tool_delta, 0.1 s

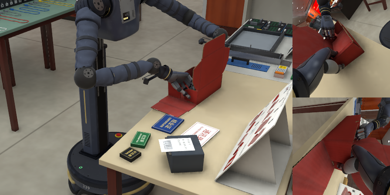R 208 791 1552, 60 66 -45, 58 3 82, 0, tips 15 38 124, 21 51 126, 4 49 123, -12 48 121, -28 49 109. L 333 791 1747, 12 97 -19, 60 8 80, 5, tips 15 -47 123, 21 -66 125, 4 -68 125, -12 -68 121, -27 -69 109. Base. Camera 1624, 1 46 89, 100 -1 0

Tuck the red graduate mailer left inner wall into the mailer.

R502500502500501500500t503535481i498479491m501491494r500498499l500500500 L498496499499482499495t501493496i500502499m500501499r500502500l500501500 B500500500
